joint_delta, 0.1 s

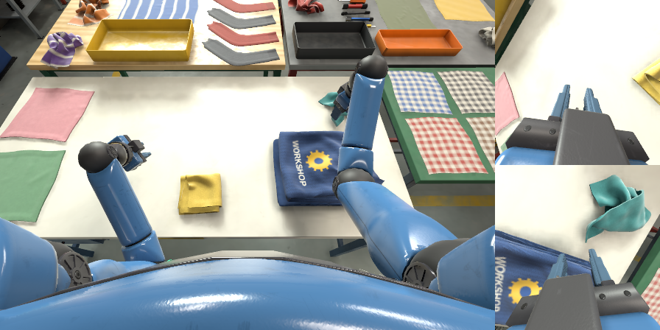R joints 12 34 83 1 -105 -46, 650 -339 934, 21 -3 -98, 54 -83 15, 44. L joints 25 -2 127 14 -92 -75, 488 348 929, 59 1 -81, -66 -58 -48, 29. Torso joints 655. Base. Head 0 62. Camera 95 -1 1562, 47 0 -88, 0 -100 0

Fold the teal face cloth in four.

R509504483498513478500 L501500500500500499500 B500500500
